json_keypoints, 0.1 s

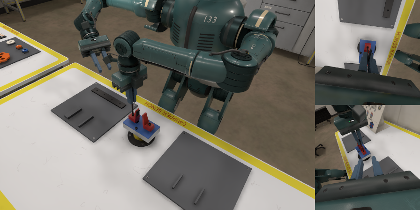R 398 -204 1021, 34 80 -50, 92 -39 0, 25. L 429 -44 970, 0 0 -100, -99 12 0, 4. Base. Camera 825 345 1459, -60 -42 -68, -59 80 3
{"right": {"points": [357.6, -299.7, 1080.6, 376.9, -195.1, 1020.6, 418.9, -212.7, 1020.6]}, "left": {"points": [428.9, -44.0, 1090.2, 417.0, -42.5, 970.2, 441.2, -45.5, 970.3]}, "base": [0.0, 0.0, 0.000]}

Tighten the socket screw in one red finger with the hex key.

{"right": {"points": [357.5, -299.8, 1080.5, 376.9, -195.1, 1020.6, 418.8, -212.8, 1020.5]}, "left": {"points": [429.1, -44.2, 1090.3, 419.1, -43.0, 970.3, 439.3, -45.4, 970.3]}}
